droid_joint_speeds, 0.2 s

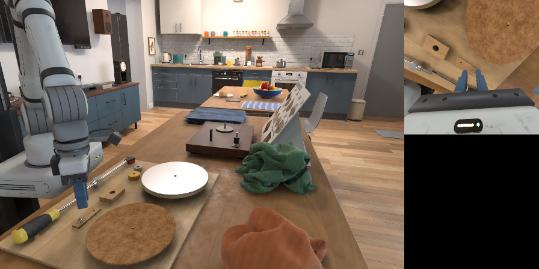R joints 48 18 120 1 42 -72, 355 -322 70, 0 1 -100, 40 -92 -1, 19. Torso joints 405. Base. Camera 649 -790 401, -4 94 -33, 100 5 2

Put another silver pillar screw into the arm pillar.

[0.11, 0.10, 0.03, -0.02, -0.13, -0.17, 0.82, 0.000, 0.000, 0.000, 0.00]
